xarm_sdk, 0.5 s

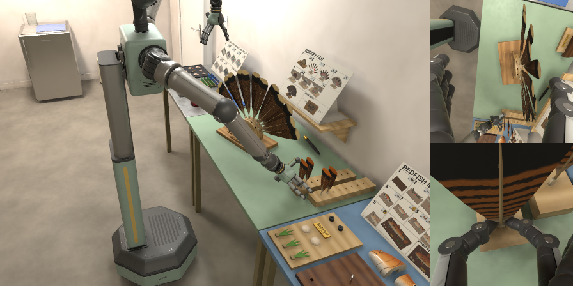R 675 -520 54, 74 -9 -67, -9 -100 4, 10, tips 0 -14 144, 23 103 129, 0 13 146, -23 100 132. L 479 199 563, 0 0 -100, 99 16 0, 126, tips 0 76 145, 23 -74 147, 0 -74 147, -23 -74 147. Base. Camera -143 -1616 1120, 28 79 -54, 95 -32 1
right.set_servo_cartesian([674.9, -520.3, 53.6, 177.0, -48.0, -3.0])
right.set_gripper_position(66)
right.move_thumb(0.0, -14.5, 144.3)
right.move_index(23.0, 102.6, 128.9)
right.move_middle(0.0, 13.0, 146.2)
right.move_ring(-23.0, 99.6, 131.9)
left.set_servo_cartesian([479.3, 198.6, 562.8, -179.7, 0.1, 99.1])
left.set_gripper_position(850)
left.move_thumb(0.0, 75.7, 144.9)
left.move_index(23.0, -74.1, 146.5)
left.move_middle(0.0, -74.1, 146.5)
left.move_ring(-23.0, -74.1, 146.5)
base.move(0.0, 0.0, 0.0)

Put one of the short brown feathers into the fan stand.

right.set_servo_cartesian([674.7, -520.4, 53.5, 177.0, -47.9, -2.9])
right.set_gripper_position(0)
right.move_thumb(0.0, -3.8, 140.0)
right.move_index(23.0, 97.7, 133.1)
right.move_middle(0.0, -3.9, 138.9)
right.move_ring(-23.0, 98.5, 132.9)
left.set_servo_cartesian([479.2, 198.6, 562.8, -179.7, 0.2, 99.1])
